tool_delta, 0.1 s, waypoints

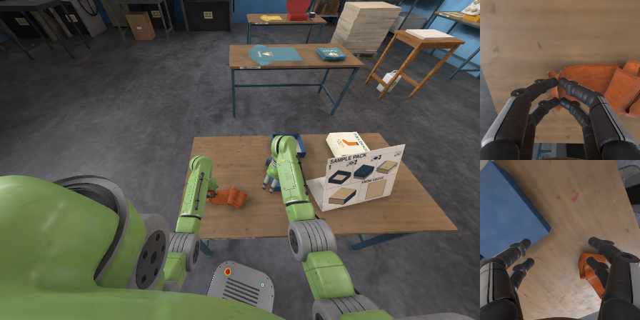R 161 686 399, 0 100 0, -54 0 -84, 90, tips 18 -53 147, 18 53 147, -18 53 147, -18 -53 147. L -158 784 383, 0 100 0, 100 0 2, 0, tips 19 5 148, 18 -11 147, -18 -8 147, -18 7 147. Base. Camera 836, 0 79 61, 100 0 0

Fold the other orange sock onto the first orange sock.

R500500500500500500499t500500500i500500500m500500500r500500500 L503529465500500499500t500472482i500539475m500538474r500463474 B500500500
